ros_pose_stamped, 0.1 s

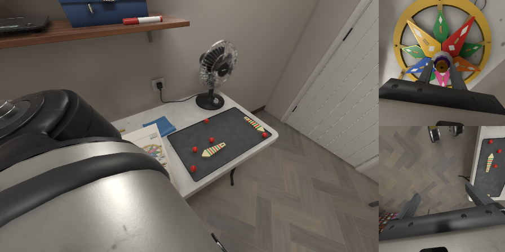R 385 -120 1201, 0 0 -100, 0 100 0, 110. L -70 684 814, 0 -1 -100, -12 99 -1, 40. Base. Head 49 46. Camera 93 61 1330, 46 52 -72, 75 -66 0
right_pose: {position: {x: 0.3846, y: -0.1202, z: 1.2012}, orientation: {x: 0.000, y: -1.000, z: 0.000, w: 0.000}}
right_gripper: {position: 0.1100}
left_pose: {position: {x: -0.0697, y: 0.6839, z: 0.8142}, orientation: {x: 0.059, y: -0.998, z: 0.004, w: 0.001}}
left_gripper: {position: 0.0398}
base: {forward: 0.0000, left: 0.0000, turn_left: 0.000}
head: {pan: 0.849, tilt: 0.800}

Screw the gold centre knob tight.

right_pose: {position: {x: 0.3846, y: -0.1203, z: 1.2011}, orientation: {x: 0.000, y: -1.000, z: 0.000, w: 0.000}}
left_pose: {position: {x: -0.0698, y: 0.6839, z: 0.8142}, orientation: {x: 0.274, y: -0.962, z: 0.004, w: 0.000}}
base: {forward: -0.0001, left: 0.0001, turn_left: 0.000}
head: {pan: 0.848, tilt: 0.800}
